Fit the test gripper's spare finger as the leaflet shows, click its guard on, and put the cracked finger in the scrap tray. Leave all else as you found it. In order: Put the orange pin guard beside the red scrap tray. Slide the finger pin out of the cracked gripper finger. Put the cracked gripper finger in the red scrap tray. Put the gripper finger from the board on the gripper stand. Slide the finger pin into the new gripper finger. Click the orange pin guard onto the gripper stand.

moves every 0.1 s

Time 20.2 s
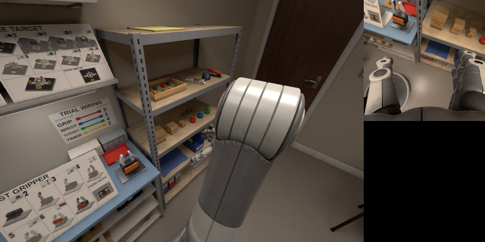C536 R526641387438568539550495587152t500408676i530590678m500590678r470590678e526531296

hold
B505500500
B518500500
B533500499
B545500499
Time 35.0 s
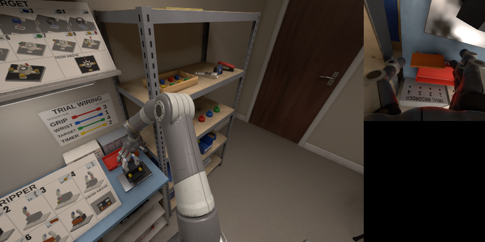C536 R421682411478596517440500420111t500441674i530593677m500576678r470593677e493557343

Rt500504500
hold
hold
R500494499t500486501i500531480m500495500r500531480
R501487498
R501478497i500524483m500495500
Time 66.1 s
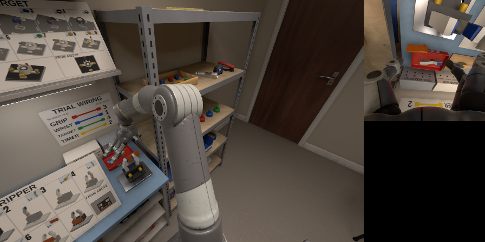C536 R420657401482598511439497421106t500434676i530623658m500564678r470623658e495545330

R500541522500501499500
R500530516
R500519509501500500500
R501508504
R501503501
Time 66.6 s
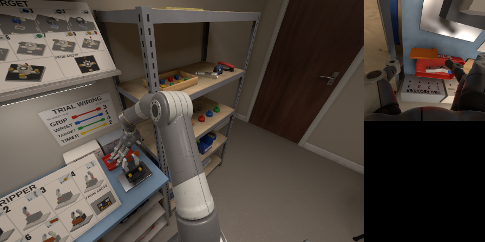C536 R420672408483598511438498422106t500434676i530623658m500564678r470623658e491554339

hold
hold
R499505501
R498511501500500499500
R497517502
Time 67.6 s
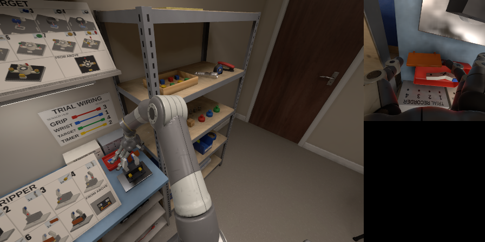C536 R419682409484598511438499422106t500434676i530623658m500564678r470623658e488559344

hold
hold
R500500499t500511500m500491500
Rt500514500m500488500
Rm500488500
Rt500506500m500488500
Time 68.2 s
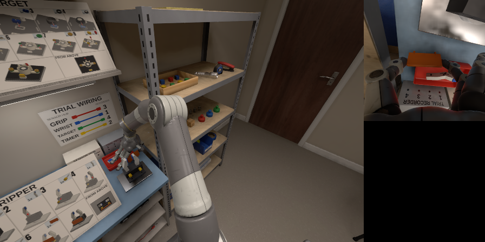C536 R419682409484598511438499422085t500445676i530623658m500554678r470623658e488559343

Rt500492500m500499500
Rt500504500i500499500m500481498r500499500
Rt500520498i500496503m500464493r500496503
Rt500531496i500493506m500453487r500493506
Rt500532496i500493505r500494505
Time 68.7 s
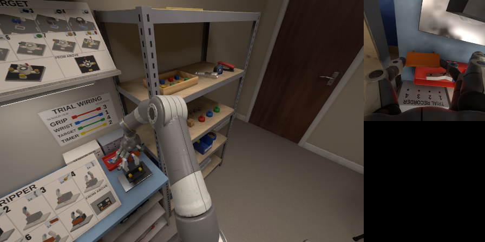C536 R419682409484598511438499422081t500443676i530615665m500547678r470615665e488559343

Rt500537493i500495504m500451484r500495504
Ri500495503r500495503
Ri500494504r500496503
Rt500535494m500450484r500498501
Ri500494503
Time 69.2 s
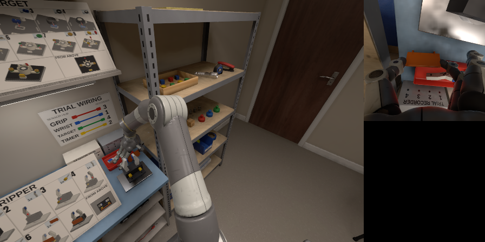C536 R419682409484598511438499422081t500444676i530607671m500548678r470606672e488559343

R501499499
R504492497i500496502
R506482495500501500500i500494503
R505466493501501501500
R503454491502501502500
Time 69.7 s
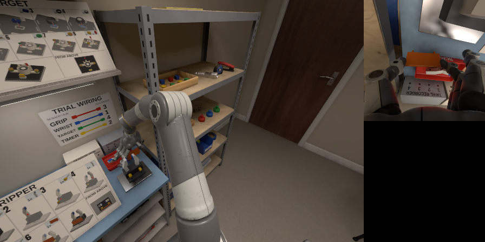C536 R421671407483598513437499422081t500444676i530598675m500548678r470603673e491554339

R502445490502501503500i500497501r500505497
R503442489502502503500
R504441487502502503500i500497501
R506443483503502503500
R512453474504502504500
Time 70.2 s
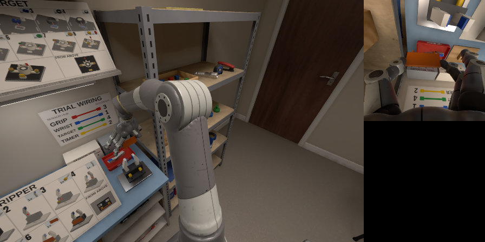C536 R423640399477595519434500425080t500444676i530595676m500548678r470608671e499539320

R519464464504503505500
R524478458504503505500
R526492455505503505500
R526507454505503505500
R525519454505503505500
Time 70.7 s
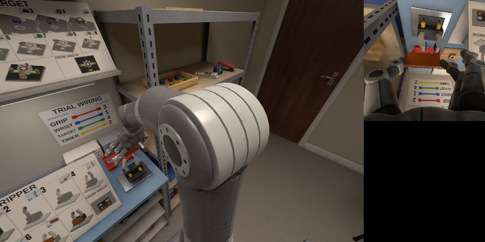C536 R436634375469590531430500429081t500444676i530594676m500548678r470608671e507528284

R518534464504503505500
R508549478503503504500
R500556491502502503500
R495553498502501502500
R494542499
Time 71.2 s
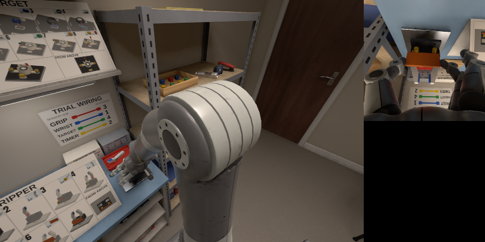C536 R439661367465586537427500432081t500444676i530594676m500548678r470608670e506528287

R494528499501500501500
R497515499
R499505500
hold
hold
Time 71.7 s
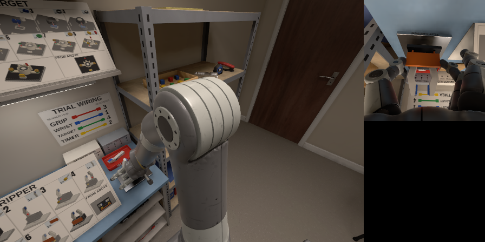C536 R438666367464586538427499432081t500444676i530594676m500548678r470608670e503530295

R499501500
R498502500501500501500
R497503500502501501500
R498502500502501501500
hold
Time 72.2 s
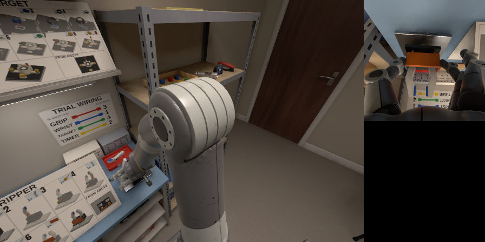C536 R437667367464584540426500433081t500444676i530594676m500548678r470608670e502530295

R501501501
R501503500
R500505500
R500504500
R500502500
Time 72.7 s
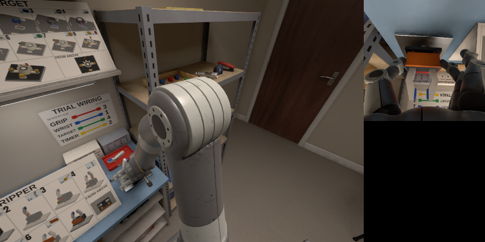C536 R437669367464584540426500433081t500444676i530594676m500548678r470608670e501531297

hold
hold
R500503500
R500507500
R499509501
R499510500
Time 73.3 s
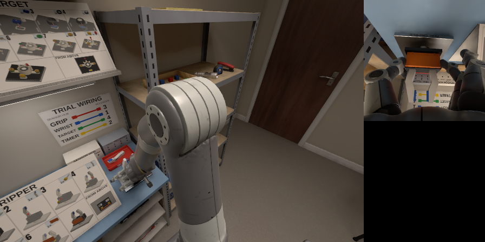C536 R436670368463584541426500433080t500444676i530594676m500548677r470608670e499531299

R499513501
R499515501
hold
R499512500
R500504500
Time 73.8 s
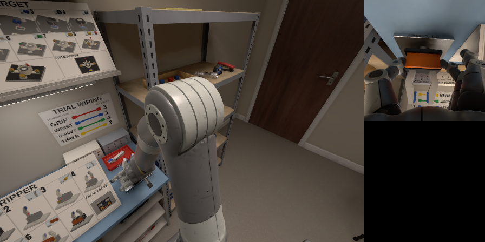C536 R436671368463583541426501433080t500443675i530594676m500547677r470608670e499531299

R501497499
R501496499
hold
hold
Rt500507500i500499501m500479497r500504497
Rt500481498m500518500r500498501
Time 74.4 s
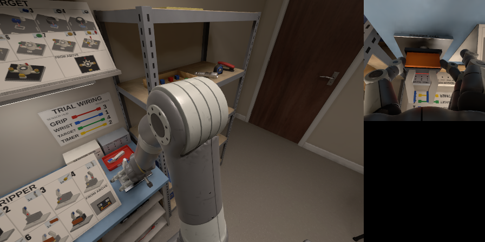C536 R437670367464584540426500432081t500443676i530594676m500547677r470608670e500531298

Rt500476496r500499501
Rt500472494m500519499r500501499
Rt500488499m500515499r500502498
Rt500502502m500507500r500498501
Rt500508504m500502501r500493504
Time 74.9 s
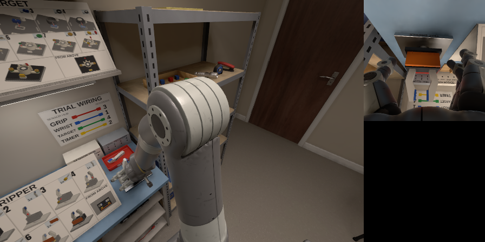C536 R437670367464584540426500433127t500420673i530594677m500570677r470606671e501531297

Rt500507503r500491504
Rr500494503
Rt500503501m500499500r500495502
Rt500503500r500495502
hold
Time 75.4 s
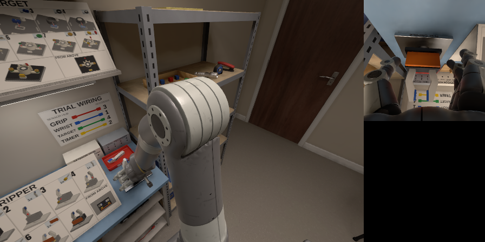C536 R437670367464584540426500433117t500428676i530594677m500569678r470594677e501531297

R500499500t500502500
R501493499
R503486497
R505481495499500499500
R506478495498500498500
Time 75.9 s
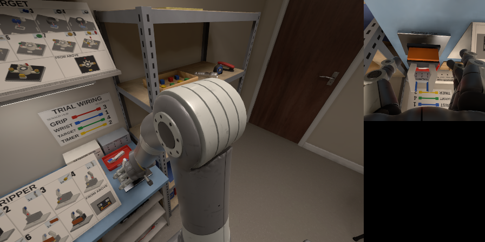C536 R438663365465585539426500433116t500429676i530594677m500569678r470593677e504529291

R505477495498500498500t500499500
R506473493497500498500
R509467491494499497500
R509469492494499496500
R507478494496500497500
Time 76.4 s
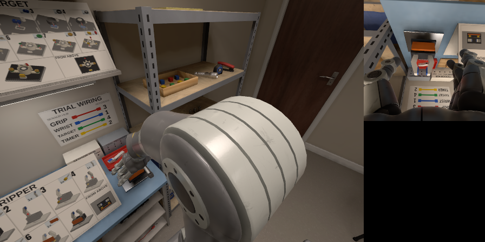C536 R442648361469589533427499432117t500429676i530593677m500569678r470593677e509528274

R504488498497501498500
hold
hold
hold
hold
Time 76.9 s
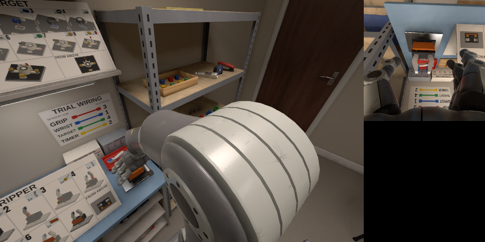C536 R443646361470590531426499433117t500429676i530593677m500569678r470593677e509528271

hold
R500500500
hold
hold
hold
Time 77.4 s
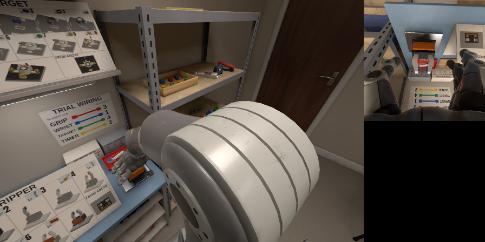C536 R443646361470590531426499433117t500429676i530593677m500569678r470593677e509528271

done
